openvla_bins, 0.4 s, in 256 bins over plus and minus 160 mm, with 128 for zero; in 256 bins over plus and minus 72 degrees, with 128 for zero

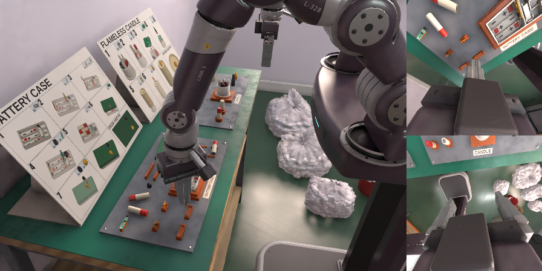R 207 -257 1095, 0 82 57, 18 -57 81, 94. L -45 136 755, 0 82 57, 90 -25 36, 0. Camera 1418, 0 -82 -58

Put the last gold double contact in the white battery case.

128 128 128 128 128 128 255 131 107 160 128 75 91 0
